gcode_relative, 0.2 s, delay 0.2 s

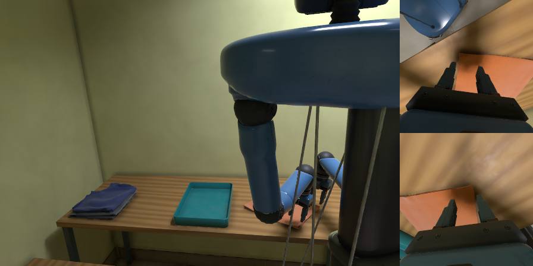R 465 -243 63, 11 10 -99, -82 -55 -14, 48. L 356 -80 63, 13 7 -99, 82 55 15, 48. Base. Camera -578 458 746, 96 -12 -25, -14 -99 -7

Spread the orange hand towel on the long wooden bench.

T1 G91 G1 X-0.2 Y-0.1 Z-0.3
T2 G91 G1 X-0.4 Y0.1 Z-0.1
